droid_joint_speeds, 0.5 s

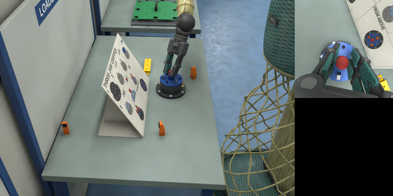R joints 104 57 38 134 39 37 56, 537 -191 120, 32 32 -89, 69 -73 -1, 28. Torso joints 831. Base. Camera 821 990 944, -11 -77 -63, -99 15 0

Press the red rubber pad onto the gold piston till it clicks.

[0.01, 0.00, 0.00, 0.01, 0.01, 0.00, 0.00, 0.65, 0.000, 0.000, 0.000, 0.000]
